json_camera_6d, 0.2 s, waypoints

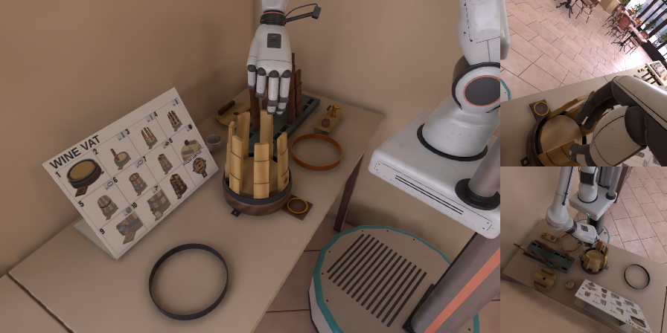R 68 -176 914, -5 72 69, -3 69 -73, 36, tips 21 37 177, 34 95 178, 9 95 178, -14 57 93, -30 55 84. Camera 1533, 0 -73 -68
{"arm": {"position": [0.068, -0.176, 0.914], "rotation": [0.998, 0.056, 0.014, -0.028, 0.687, -0.726], "gripper": 0.036, "thumb": [0.021, 0.037, 0.177], "index": [0.034, 0.095, 0.178], "middle": [0.009, 0.095, 0.178], "ring": [-0.014, 0.057, 0.093], "little": [-0.030, 0.055, 0.084]}}

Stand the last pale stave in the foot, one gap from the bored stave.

{"arm": {"position": [0.069, -0.181, 0.911], "rotation": [0.999, 0.053, 0.011, -0.028, 0.686, -0.727], "gripper": 0.036, "thumb": [0.021, 0.037, 0.177], "index": [0.034, 0.095, 0.178], "middle": [0.009, 0.095, 0.178], "ring": [-0.014, 0.057, 0.093], "little": [-0.030, 0.055, 0.084]}}
